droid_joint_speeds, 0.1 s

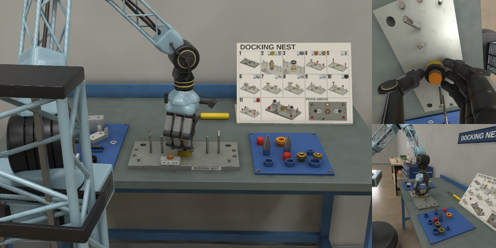R joints -17 37 -54 122 46 43 127, 538 -246 53, 0 0 -100, -97 25 -1, 47, tips 0 -33 176, 30 27 178, 0 37 178, -30 28 178. Torso joints 479. Base. Camera -911 -463 750, 91 13 -40, 14 -99 -1

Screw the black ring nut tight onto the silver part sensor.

[0.00, 0.00, 0.00, 0.00, 0.00, 0.00, 0.00, 0.65, 0.000, -0.023, 0.000, 0.000, 0.024, 0.000, 0.000, 0.034, 0.002, 0.000, 0.024, 0.000, 0.000, 0.000, 0.000, 0.00]
